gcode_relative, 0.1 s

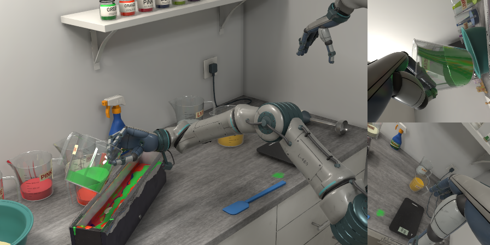R 570 -164 412, 0 0 -100, 99 13 0, 93, tips 15 -10 122, 21 103 119, 4 105 123, -13 105 119, -28 101 98. L 627 501 241, -48 87 -13, -80 -49 -33, 0, tips 16 -40 121, 21 -52 120, 5 -55 123, -13 -62 119, -28 -58 108. Camera -519 1003 854, 78 -49 -38, -55 -84 -4

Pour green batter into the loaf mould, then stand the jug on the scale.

G4 P0
